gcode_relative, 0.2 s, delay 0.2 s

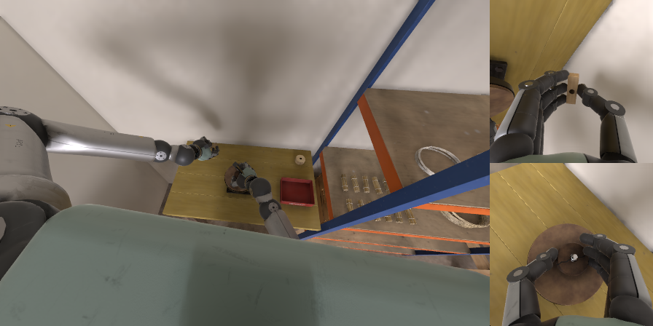R 462 100 108, 54 45 -71, 79 -57 24, 38, tips 0 -30 144, 23 21 144, 0 26 145, -23 32 146. L 560 253 155, 70 -12 -71, 64 56 53, 11, tips 0 16 145, 23 -12 146, 0 -12 147, -23 -12 146. Base. Camera 119 14 810, 50 8 -86, 16 -99 0

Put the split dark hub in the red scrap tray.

T1 G91 G1 X-0.1 Y-0.1 Z2.6 A0.0 B0.0 C0.0 S23.9
T1 M100 (thumb) 0.0 -5.0 1.8
T1 M100 (index) 0.0 2.2 0.5
T1 M100 (middle) 0.0 3.2 0.6
T1 M100 (ring) 0.0 4.2 1.6
T2 G91 G1 X0.0 Y0.0 Z0.0 A0.0 B0.0 C0.0 S0.0
